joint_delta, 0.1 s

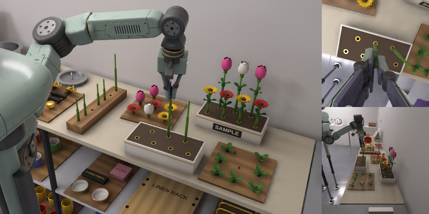R joints -17 117 75 95 69 101 86, 639 -280 234, 14 3 -99, 20 -98 0, 4. Torso joints 604. Base. Camera -257 -557 799, 79 27 -55, 35 -94 4

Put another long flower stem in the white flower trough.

R499496503506503496498496
